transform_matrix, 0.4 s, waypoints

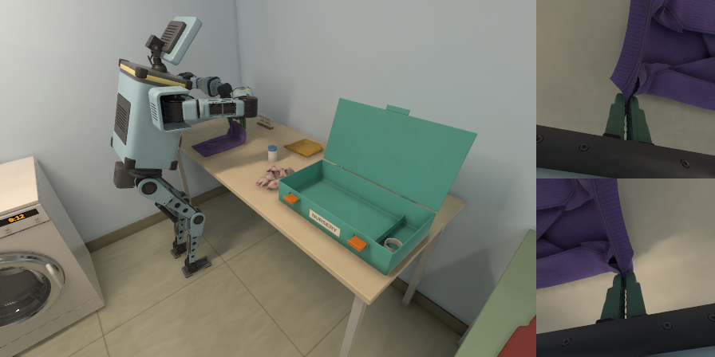R 512 -58 910, 6 0 -100, 100 0 6, 4. L 509 94 913, 8 0 -100, -100 0 -8, 5. Base. Camera -323 -1409 1547, 50 67 -55, 79 -61 -2
right matrix: -0.002 0.998 0.062 0.512 1.000 0.002 -0.004 -0.058 -0.004 0.062 -0.998 0.910; gripper: 0.004
left matrix: -0.005 -0.996 0.084 0.509 -1.000 0.005 -0.001 0.094 0.000 -0.084 -0.996 0.913; gripper: 0.005
base: 0.000 0.000 0.000

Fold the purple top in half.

right matrix: -0.002 0.996 0.094 0.491 1.000 0.003 -0.005 -0.058 -0.005 0.094 -0.996 0.934; gripper: 0.006
left matrix: -0.004 -0.994 0.114 0.488 -1.000 0.004 0.000 0.094 -0.001 -0.114 -0.994 0.937; gripper: 0.002
